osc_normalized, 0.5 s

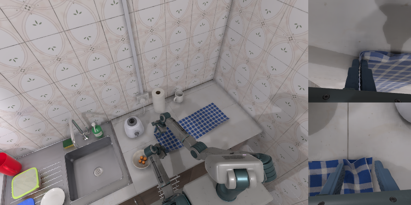R 705 43 885, -3 42 -91, 100 7 0, 50. L 530 35 886, 5 -65 -76, 100 7 0, 2. Camera -10 277 2236, 60 -20 -77, -41 -91 -8

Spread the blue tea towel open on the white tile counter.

[0.001, -0.006, -0.036, -0.010, 0.088, 0.000, 0.08, 0.000, 0.000, 0.000, 0.000, 0.000, 0.000, 0.92]
